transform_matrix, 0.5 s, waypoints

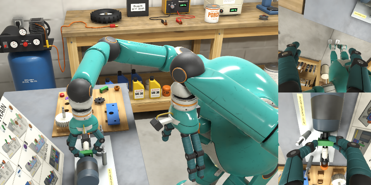R 566 -21 66, 0 0 -100, 99 -16 1, 31, tips 0 -25 145, 12 18 145, -12 28 146. L 394 266 228, 0 0 -100, 0 -100 0, 126, tips 0 75 145, 12 -74 147, -12 -74 147. Base. Camera 716 741 742, -35 -79 -51, -91 41 -1
right matrix: 0.155 0.988 0.005 0.566 0.988 -0.155 -0.004 -0.021 -0.003 0.005 -1.000 0.066; gripper: 0.031; thumb: 0.000 -0.025 0.145; index: 0.012 0.018 0.145; middle: -0.012 0.028 0.146
left matrix: 1.000 0.001 0.001 0.394 0.001 -1.000 0.000 0.266 0.001 0.000 -1.000 0.228; gripper: 0.126; thumb: 0.000 0.075 0.145; index: 0.012 -0.074 0.147; middle: -0.012 -0.074 0.147
base: 0.000 0.000 0.000

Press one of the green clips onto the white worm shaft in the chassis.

right matrix: 0.155 0.988 0.004 0.566 0.988 -0.155 -0.004 -0.021 -0.003 0.005 -1.000 0.066; gripper: 0.038; thumb: 0.000 -0.028 0.145; index: 0.012 0.022 0.146; middle: -0.012 0.031 0.147
